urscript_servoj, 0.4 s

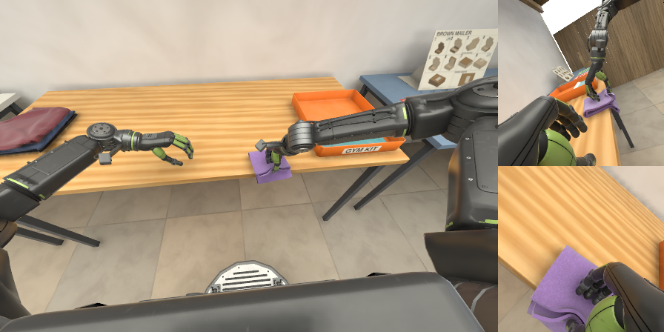R joints 103 39 -124 112 58 -50 82, 476 -128 32, -14 5 -99, 98 14 -13, 37, tips 16 24 123, 21 76 125, 4 78 125, -13 75 121, -27 76 109. L joints 61 55 -68 81 142 -63 -71, 485 182 92, -9 -53 -84, -25 83 -50, 31, tips 15 -24 124, 21 -70 125, 4 -70 125, -13 -70 122, -28 -73 109. Torso joints 365. Base. Head -5 52. Camera 98 -6 527, 61 -6 -79, -9 -100 0
servoj([1.8037, 0.6846, -2.1567, 1.9614, 1.0138, -0.8683, 1.4238]) # right
rq_move(156) # right
set_thumb([0.016, 0.024, 0.123]) # right
set_index([0.021, 0.076, 0.125]) # right
set_middle([0.004, 0.078, 0.125]) # right
set_ring([-0.013, 0.075, 0.121]) # right
set_little([-0.027, 0.076, 0.109]) # right
servoj([1.0572, 0.9665, -1.1799, 1.4107, 2.4821, -1.0929, -1.2420]) # left
rq_move(173) # left
set_thumb([0.015, -0.024, 0.124]) # left
set_index([0.021, -0.070, 0.125]) # left
set_middle([0.004, -0.070, 0.125]) # left
set_ring([-0.013, -0.070, 0.122]) # left
set_little([-0.028, -0.073, 0.109]) # left
set_torso([0.365])
set_base([0.000, 0.000, 0.0000])
set_head([-0.0887, 0.9061])

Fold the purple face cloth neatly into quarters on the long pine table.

servoj([1.8076, 0.6645, -2.1537, 1.9253, 1.0745, -0.8654, 1.3805]) # right
rq_move(143) # right
set_thumb([0.015, 0.019, 0.124]) # right
set_index([0.021, 0.075, 0.125]) # right
set_middle([0.004, 0.075, 0.125]) # right
set_little([-0.027, 0.078, 0.109]) # right
rq_move(174) # left
set_index([0.021, -0.069, 0.125]) # left
set_middle([0.004, -0.071, 0.125]) # left
set_ring([-0.013, -0.071, 0.122]) # left
